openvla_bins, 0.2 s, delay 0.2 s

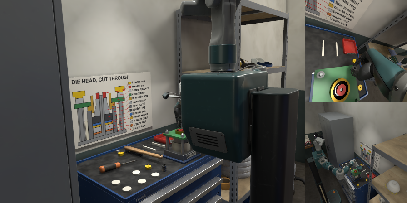R 143 120 1331, 5 99 15, -16 -14 98, 4, tips 17 33 124, 16 59 125, 6 45 63, -10 42 56, -22 42 51. Base. Camera 496, -4 -99 -16

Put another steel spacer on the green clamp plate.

128 133 129 128 128 128 0 128 128 128 128 128 128 128 128 128 128 128 128 128 128 128 128 128 128
